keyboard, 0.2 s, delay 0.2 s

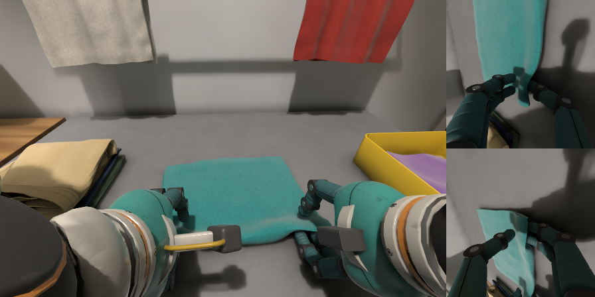R 121 240 155, -8 79 60, 3 61 -79, 16, tips 0 -18 145, 12 16 146, -12 15 146. L -67 239 146, 2 79 62, 6 62 -79, 17, tips 0 18 146, 12 -16 147, -12 -16 146. Base. Head -3 35. Camera 1051, 0 57 82, 100 0 0

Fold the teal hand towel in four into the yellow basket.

R> r15 s4 k4 e3 j1 z23 index 0 1 0 middle 0 1 0 L> a5 r15 s3 k4 q3 l2 z21 thumb 0 1 0 index 0 -1 0 middle 0 -1 0
